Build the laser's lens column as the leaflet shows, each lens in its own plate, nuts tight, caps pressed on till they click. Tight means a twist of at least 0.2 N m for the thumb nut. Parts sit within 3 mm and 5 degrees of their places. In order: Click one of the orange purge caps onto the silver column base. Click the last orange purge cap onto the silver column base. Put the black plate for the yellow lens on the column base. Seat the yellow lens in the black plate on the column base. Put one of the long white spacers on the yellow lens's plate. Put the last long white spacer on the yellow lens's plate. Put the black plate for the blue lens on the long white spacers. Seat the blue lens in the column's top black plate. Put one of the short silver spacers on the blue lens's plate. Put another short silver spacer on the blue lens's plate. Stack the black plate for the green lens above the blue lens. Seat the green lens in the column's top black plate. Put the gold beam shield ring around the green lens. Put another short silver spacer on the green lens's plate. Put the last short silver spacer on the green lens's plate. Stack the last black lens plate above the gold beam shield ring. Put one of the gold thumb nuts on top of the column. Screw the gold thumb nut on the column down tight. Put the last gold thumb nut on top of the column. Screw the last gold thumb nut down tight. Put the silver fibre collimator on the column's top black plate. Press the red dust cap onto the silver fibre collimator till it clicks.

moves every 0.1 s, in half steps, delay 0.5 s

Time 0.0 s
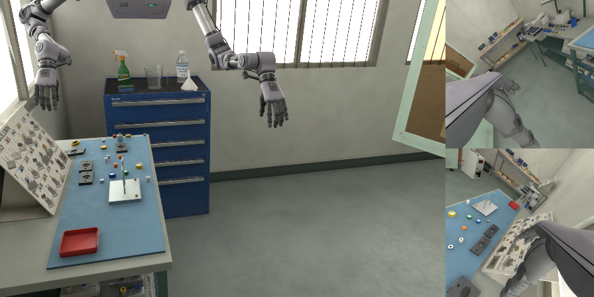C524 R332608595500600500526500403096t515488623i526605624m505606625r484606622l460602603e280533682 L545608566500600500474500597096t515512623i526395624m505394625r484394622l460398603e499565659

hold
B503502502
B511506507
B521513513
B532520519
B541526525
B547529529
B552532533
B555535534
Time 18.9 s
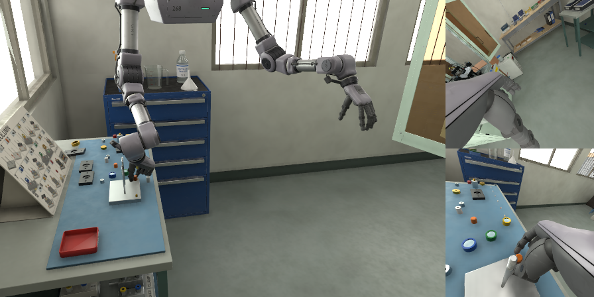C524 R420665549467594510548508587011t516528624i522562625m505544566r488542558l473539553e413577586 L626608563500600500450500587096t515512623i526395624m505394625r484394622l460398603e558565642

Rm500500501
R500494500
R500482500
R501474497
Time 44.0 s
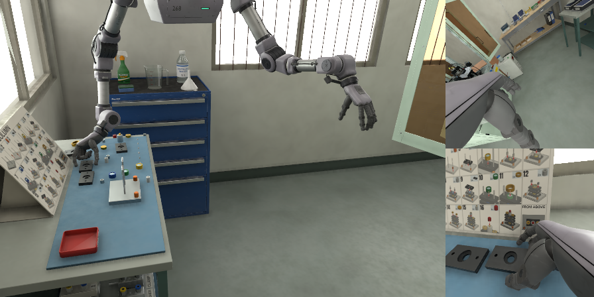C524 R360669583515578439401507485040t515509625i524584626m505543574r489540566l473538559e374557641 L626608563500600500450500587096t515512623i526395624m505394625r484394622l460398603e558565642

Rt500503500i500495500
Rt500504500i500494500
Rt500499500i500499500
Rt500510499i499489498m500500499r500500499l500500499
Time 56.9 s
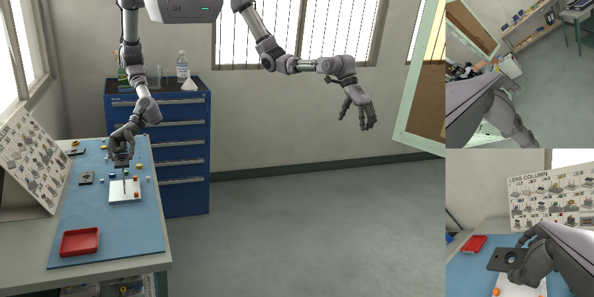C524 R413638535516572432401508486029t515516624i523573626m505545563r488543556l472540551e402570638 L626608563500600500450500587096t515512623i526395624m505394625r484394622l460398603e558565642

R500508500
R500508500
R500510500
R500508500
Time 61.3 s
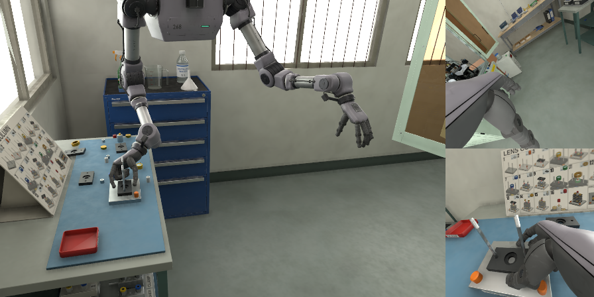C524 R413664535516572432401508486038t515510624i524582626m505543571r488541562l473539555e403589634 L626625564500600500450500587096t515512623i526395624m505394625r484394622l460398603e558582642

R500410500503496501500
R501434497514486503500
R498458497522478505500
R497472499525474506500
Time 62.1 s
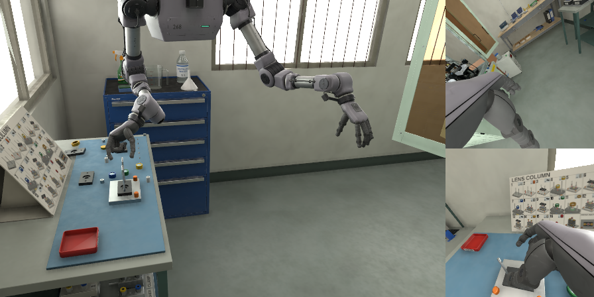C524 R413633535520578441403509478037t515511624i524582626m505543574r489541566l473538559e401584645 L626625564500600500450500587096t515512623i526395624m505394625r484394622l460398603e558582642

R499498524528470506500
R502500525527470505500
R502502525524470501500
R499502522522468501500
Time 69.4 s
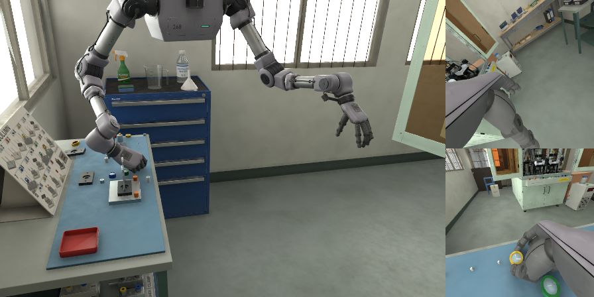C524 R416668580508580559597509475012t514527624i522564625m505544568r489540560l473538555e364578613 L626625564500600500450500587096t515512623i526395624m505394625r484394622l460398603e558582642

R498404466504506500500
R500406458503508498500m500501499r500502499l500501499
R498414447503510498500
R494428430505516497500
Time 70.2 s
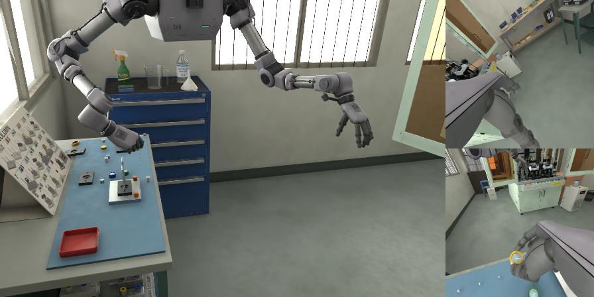C524 R416639572511579560595509470012t514527624i522564625m505544563r488542556l472539551e341550593 L626625564500600500450500587096t515512623i526395624m505394625r484394622l460398603e558582642

R493498398507524496500
R493520410507524496500
R494546430507524496500
R498572463503516498500
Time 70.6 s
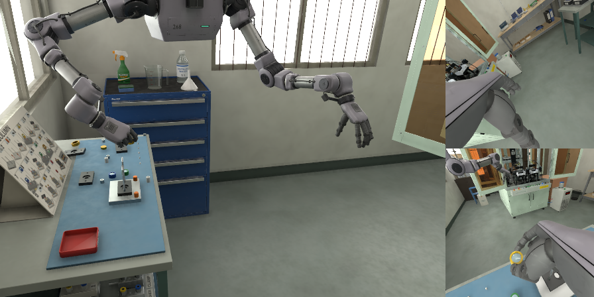C524 R415630553522576561590509457012t514527624i522564625m505545563r488543556l472540551e340540577 L626625563500600500450500587096t515512623i526395624m505394625r484394622l460398603e558582642

R499588487
R500594500
R501592502
R499580503
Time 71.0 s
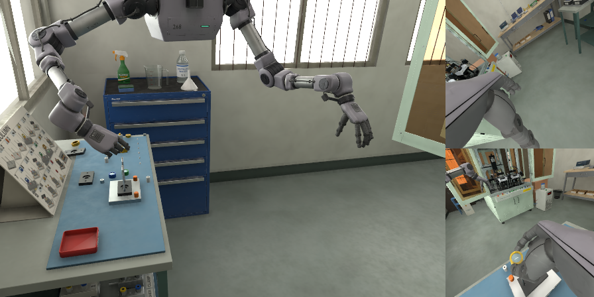C524 R414631533535572560581509442012t514527624i522564625m505545563r488543556l472540551e347554578 L626625563500600500450500587096t515512623i526395624m505394625r484394622l460398603e558582642

R498564501
R498538501
hold
hold
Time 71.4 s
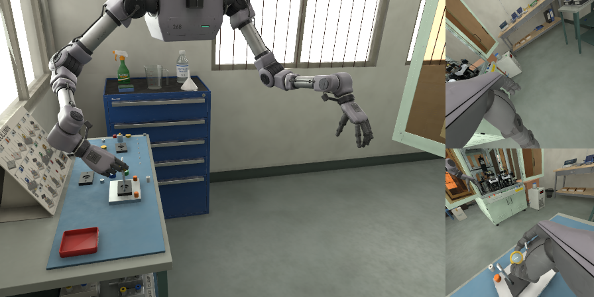C524 R414652529539571559578509438012t514528624i522564625m505545563r488543556l472540551e361572580 L626625564500600500450500587096t515512623i526395624m505394625r484394622l460398603e558582642

hold
hold
R500500500502500499500
R500504500504500500500
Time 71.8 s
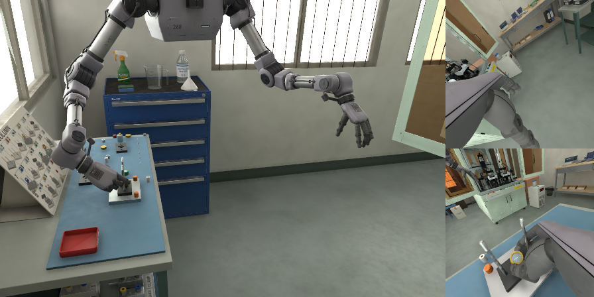C524 R414660530538571559578509438012t514528624i522564625m505545563r488543556l472540551e369577579 L626625564500600500450500587096t515512623i526395624m505394625r484394622l460398603e558582642

R500506500t504513496
R498508501
R498506501
R499504498
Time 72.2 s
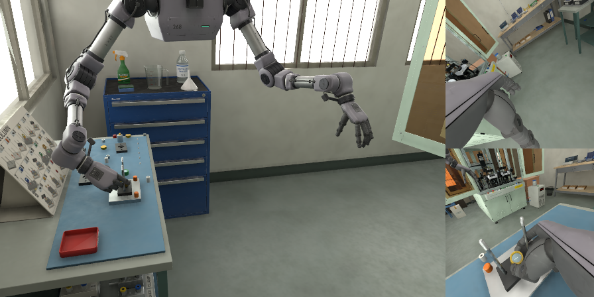C524 R414660530538571560578509439012t514528624i522564625m505545563r488543556l472540551e369577579 L626625564500600500450500587096t515512623i526395624m505394625r484394622l460398603e558582642

R496502498t502509498i499491498l500501500
R496502498t501505499i499495499
Rm500500501r500500501l500500501
R497502499t501506499i499492498
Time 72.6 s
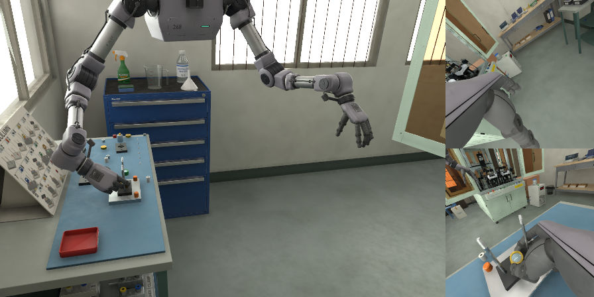C524 R414662530538570560578510439012t516528624i522564625m505545563r488543556l472540551e370578578 L626625563500600500450500587096t515512623i526395624m505394625r484394622l460398603e558582642

Rt502508498i499490497
Rt502509498i499489497l500500499
Rt502511497i499488496m500500499r500500499
Rt502512497i499486496
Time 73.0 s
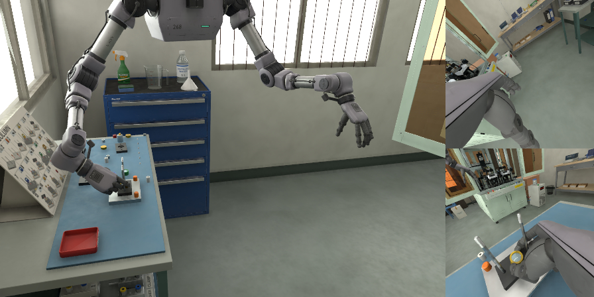C524 R414662529538570560578510439013t516527624i522565626m505545563r488543556l472540552e371578578 L626625564500600500450500587096t515512623i526395624m505394625r484394622l460398603e558582642

Rt502513497
Rt501506499i500493498
Rt500499500i500501500m500500501r500500501
hold
Rt500499500
R500500500t500499500i500500499
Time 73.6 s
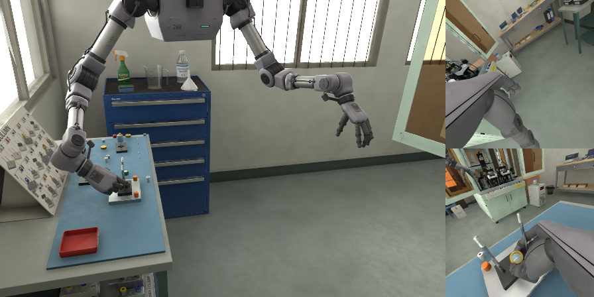C524 R414662529538570560578510439012t516528624i522565625m505545563r488543556l472540551e371578578 L626625563500600500450500587096t515512623i526395624m505394625r484394622l460398603e558582642

Rt500498500i500501500
Rt500497500i500502500
Ri500503500
Rt500499500i500501500
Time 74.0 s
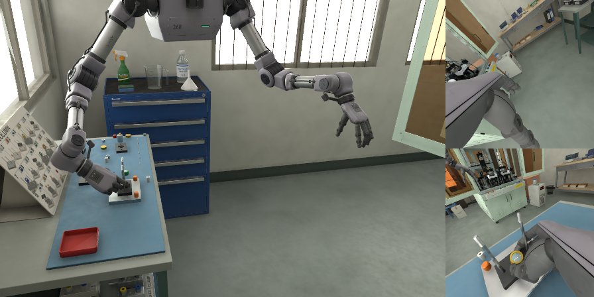C524 R413662529538570560578510439015t516526624i522567626m505545564r488543557l472540551e371578578 L626625563500600500450500587096t515512623i526395624m505394625r484394622l460398603e558582642

Ri500501500m500499503r500499503l500499503
Rt500499500i500501500m500500506r500498506l500499504
Rm500499507r500498507l500499504
Rm500500506l500499505
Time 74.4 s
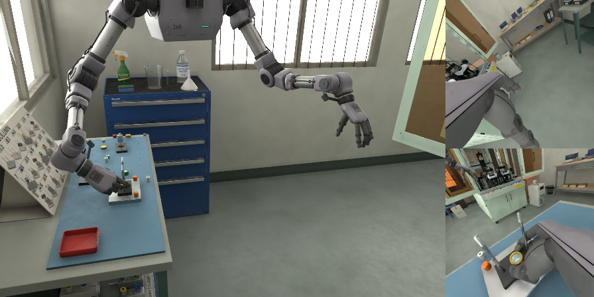C524 R414662529538570560578510439018t516524624i522569625m505545564r488543557l472540551e371578578 L626625563500600500450500587096t515512623i526395624m505394625r484394622l460398603e558582642

Rm500500505r500499504l500499504
Rm500500503l500499504
R500486500t500499500i500501500m500500502
R499458498
R497434499
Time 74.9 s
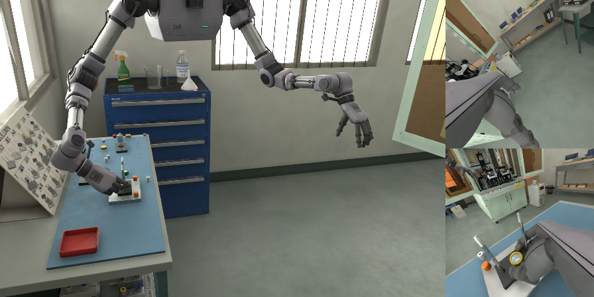C524 R414662529538570560578510439019t515523624i523570625m505544570r489541563l473539555e371578578 L626625564500600500450500587096t515512623i526395624m505394625r484394622l460398603e558582642

R497418499
R500412500
R500410500
R512422511497502502500
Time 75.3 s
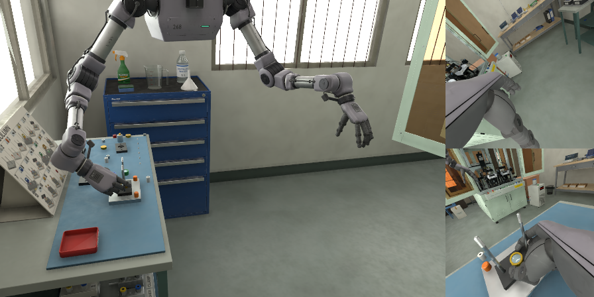C524 R414659529538570560578510439020t515522624i523571625m505544574r489540566l473538559e368577579 L626625564500600500450500587096t515512623i526395624m505394625r484394622l460398603e558582642

R532442532486506508500
R556472555480508513500
R572502570480508513500
R572530573477508512500
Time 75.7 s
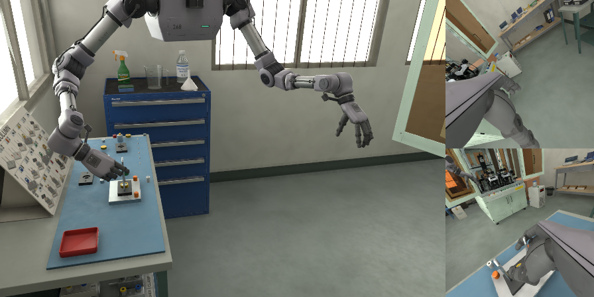C524 R413643529538570560578510439021t515522624i523571625m505544574r489540566l473538559e353563579 L626625564500600500450500587096t515512623i526395624m505394625r484394622l460398603e558582642

R558550565475510516500
R533562553474510519500
R509570537473510521500
R493572526473510521500
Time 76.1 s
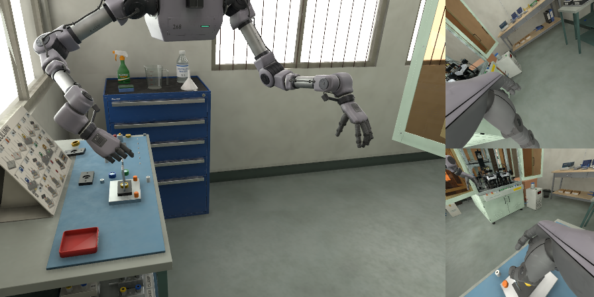C524 R423634539533580549575509434021t515522624i523571625m505544574r489540566l473538559e344554586 L625625563500600500450500587096t515512623i526395624m505394625r484394622l460398603e558582642

R487566520478508518500
R488548515485504514500
R493524504
hold
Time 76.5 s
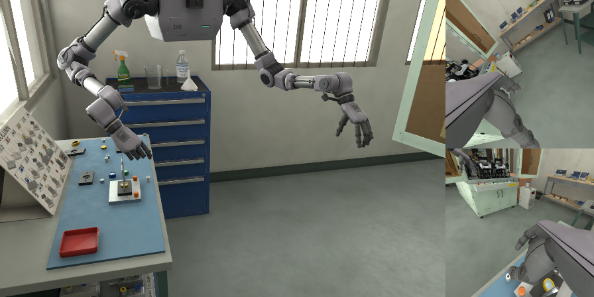C524 R431646549526591531569505427021t515522624i523571625m505544574r489540566l473538559e359573615 L626625564500600500450500587096t515512623i526395624m505394625r484394622l460398603e558582642

hold
hold
hold
R509524499t500502500i500497500
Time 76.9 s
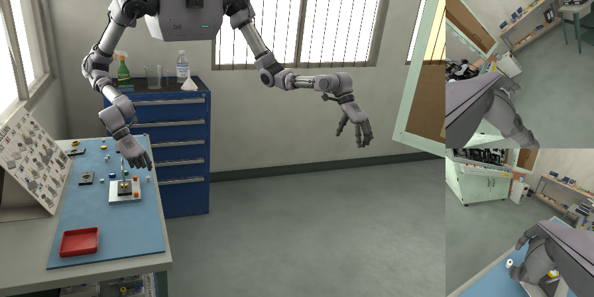C524 R429656552518596520565503424021t515522624i523571625m505544574r489540566l473538559e369578626 L626625564500600500450500587096t515512623i526395624m505394625r484394622l460398603e558582642

R516548499t500503500
R517556501t500508499i499493499m500500498r500500498l500500498
R509546499t500501500i500499500m500500501r500500501l500499500
R502528499t500502500i500497500m500499500r500501500l500499500
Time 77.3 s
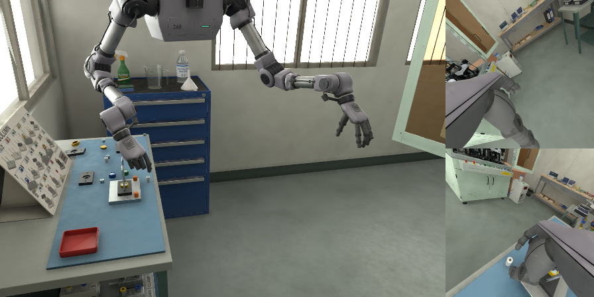C524 R428657552518596520565504424021t515522624i523571625m505544574r489540566l473538559e369578626 L626625564500600500450500587096t515512623i526395624m505394625r484394622l460398603e558582642

Rt499497501i500502501m500500501r500500501l500500501
hold
Ri500502500
Rt500502500i500498500
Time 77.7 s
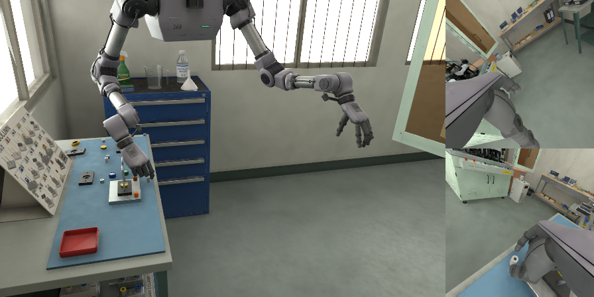C524 R431667552518596520565504424013t515527624i522566625m505544573r489540565l473538558e377583625 L626625564500600500450500587096t515512623i526395624m505394625r484394622l460398603e558582642

Rt500506500i499494500
Ri499495500
Rt500505500i499494500
Rt500504500i499494500
Rt500504500
Rt500504500i499494500
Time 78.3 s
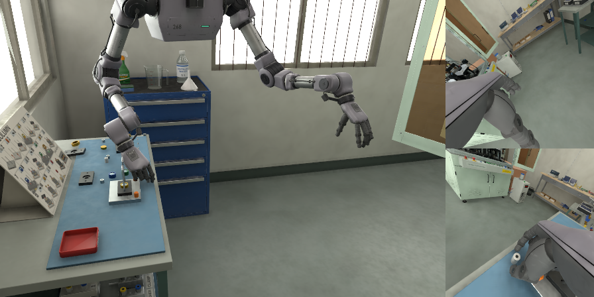C524 R431668552518596520565504424015t515526624i522567626m505544574r489540566l473538559e377583625 L626625564500600500450500587096t515512623i526395624m505394625r484394622l460398603e558582642

Rt501502499i500496499
Rt501507498i499491497m500500499r500500499l500500499
Rt502513496i499487494m500500497r500500497l500500497
Rt502515495i499486494
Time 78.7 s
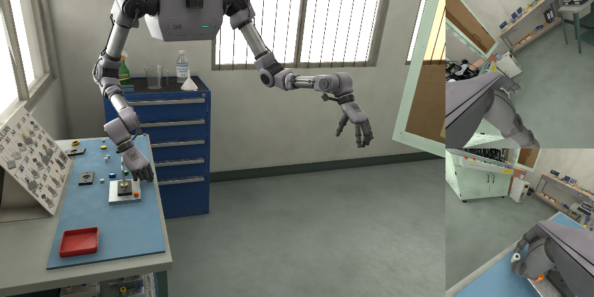C524 R431668552518596520565504424005t515532624i522560626m505544574r489540566l473538559e377583625 L626625564500600500450500587096t515512623i526395624m505394625r484394622l460398603e558582642

Rt502516495m500500497r500500497
Ri499487495m500500497r500500497l500500498
Rm500500497l500500498
Rm500500497r500500497l500500498
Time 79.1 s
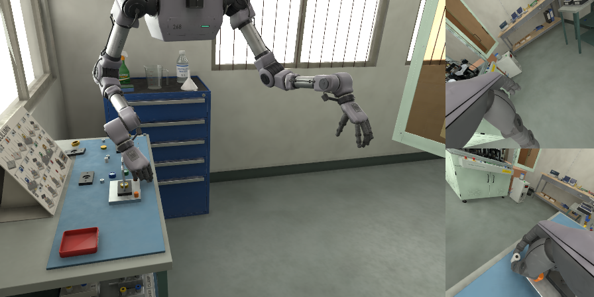C524 R431668552518596520565504424003t514532624i521557626m505544573r489540565l473538558e377583625 L626625564500600500450500587096t515512623i526395624m505394625r484394622l460398603e558582642

R500498500m500500497r500501497l500501498
R500488500
R499474503498500501500t504514495i499486494m500500497r500501498l500501498
R499446513491496513500
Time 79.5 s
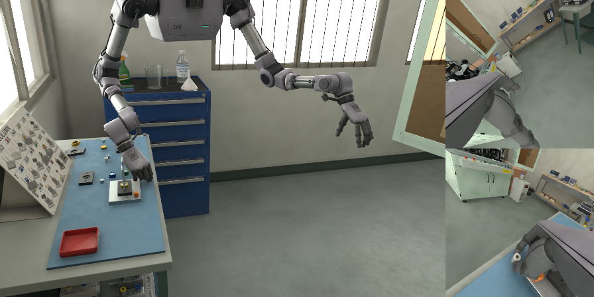C524 R431668552518596520565504424002t513534624i521556625m505544570r489540561l473538556e377583625 L626625564500600500450500587096t515512623i526395624m505394625r484394622l460398603e558582642

R499420524488492522500m500500497r500501498l500501498
R494412520488488522500
R484422501492484517500
R475430459499476506500m500501499r500501499l500501499
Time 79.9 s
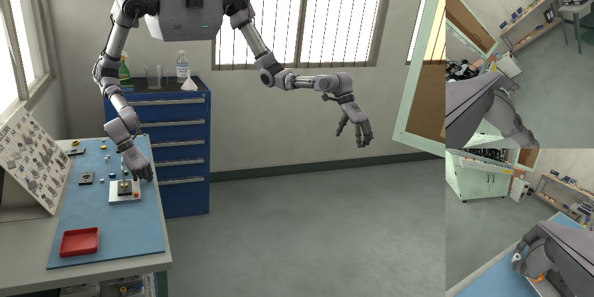C524 R431666551518596520565503424001t513534624i521557625m505544566r488541558l473538553e376582626 L626625564500600500450500587096t515512623i526395624m505394625r484394622l460398603e558582642

R470440426507472496500
R464440405509470492500
R465444406511472491500
R469444409511472491500
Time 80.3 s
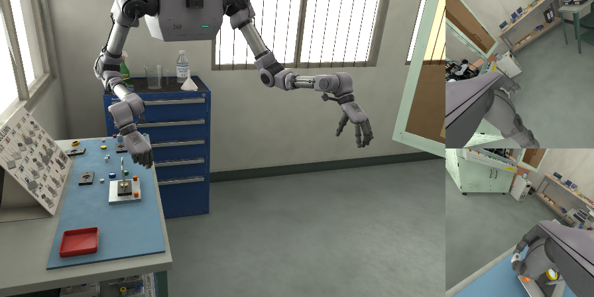C524 R430650555504599512570506428002t514534624i521556625m505544563r488542556l472539551e374578634 L626625564500600500450500587096t515512623i526395624m505394625r484394622l460398603e558582642

R470450410511472491500
R472480425509472492500
R483512450508476490500
R495524477506484491500
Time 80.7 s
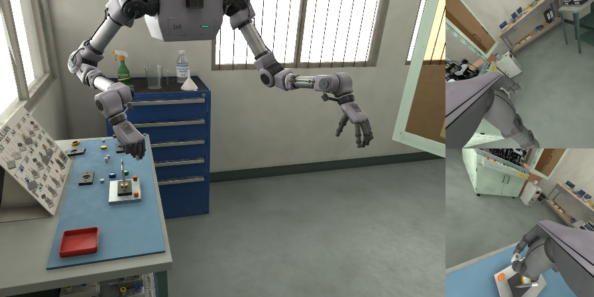C524 R423637540503599516583507444002t514534624i521556625m505545562r488543555l472540551e349564601 L626625563500600500450500587096t515512623i526395624m505394625r484394622l460398603e558582642

R501516494
R500508500
hold
hold
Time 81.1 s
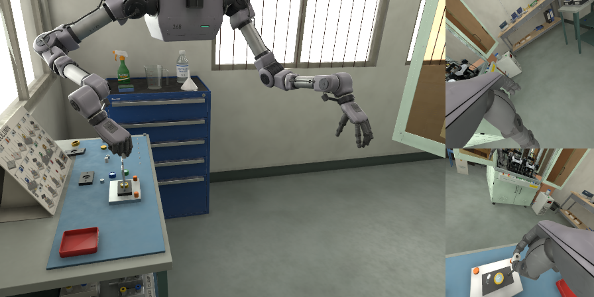C524 R417631523504597524593505463002t514534624i521556625m505545562r488543555l472540551e347555579 L625625563500600500450500587096t515512623i526395624m505394625r484394622l460398603e558582642

hold
hold
R498502501
R498504501
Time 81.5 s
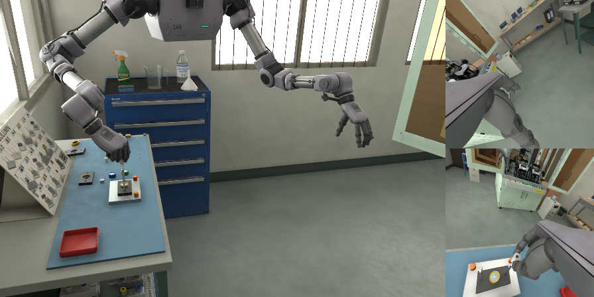C524 R417634522506596526594503467002t514534624i521556625m505545562r488543555l472540551e349559579 L626625564500600500450500587096t515512623i526395624m505394625r484394622l460398603e558582642

R498508501
R500510500
R500510500
R500508500
R500506500
R500504500
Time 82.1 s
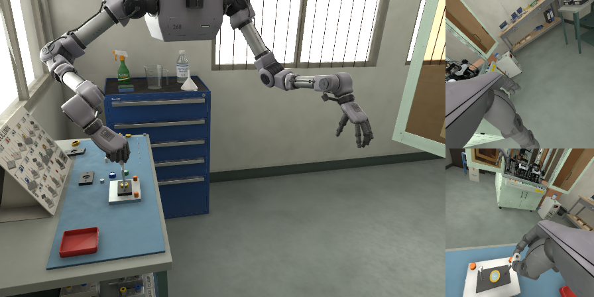C524 R417634522506596526594503467002t514534624i521556625m505545562r488543555l472540551e350559580 L626625563500600500450500587096t515512623i526395624m505394625r484394622l460398603e558582642

hold
Rt505514496
hold
R500512500
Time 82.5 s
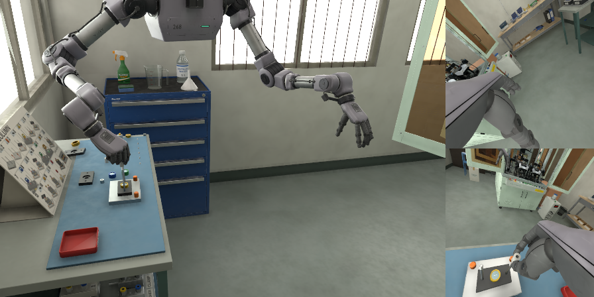C524 R417636522506596526594503467002t514534624i521556625m505545562r488543555l472540551e351561581 L626625564500600500450500587096t515512623i526395624m505394625r484394622l460398603e558582642

R499536498
R500552500
R501560502
R499562503t502515496
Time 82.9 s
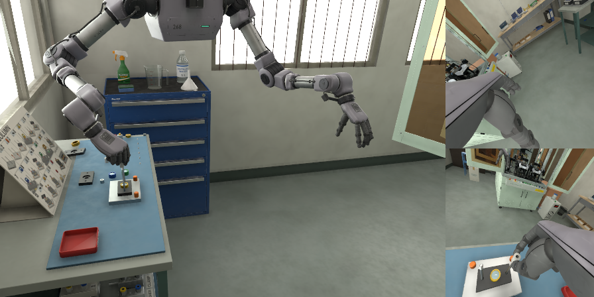C524 R417636522506596526594503467002t515534624i521556625m505545562r488543555l472540551e351562581 L626625563500600500450500587096t515512623i526395624m505394625r484394622l460398603e558582642

R500560500
R500558500
R500556500
R500542500
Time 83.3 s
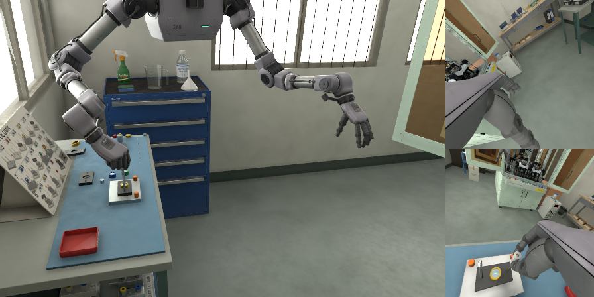C524 R417646522506596526594503467002t516534624i521556625m505545562r488543555l472540551e358570584 L626625563500600500450500587096t515512623i526395624m505394625r484394622l460398603e558582642

hold
hold
hold
R500500500
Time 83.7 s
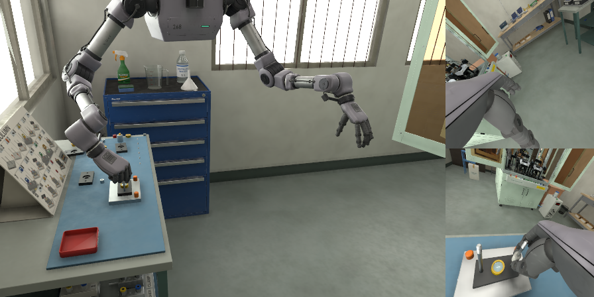C524 R417657522506596526594503467002t515534624i521556625m505545562r488543555l472540551e368578585 L626625563500600500450500587096t515512623i526395624m505394625r484394622l460398603e558582642

Rt502511496i499490496
Rt501504499i500497499
Rt500499500i500501500
hold
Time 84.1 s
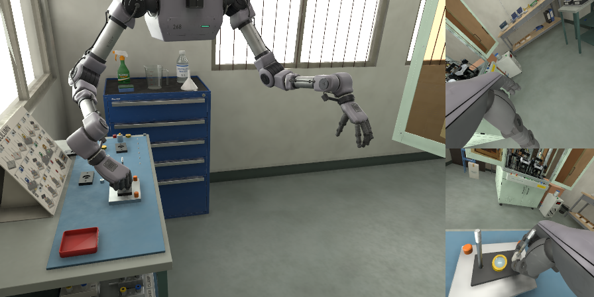C524 R417661522506596526594503467002t515534624i521556625m505545562r488543555l472540551e369580585 L626625563500600500450500587096t515512623i526395624m505394625r484394622l460398603e558582642

Rt500499500
Rt500499500i500501500
Rt500497500i500503500
Rt501493500i501508500m500499503r500499503l500499502
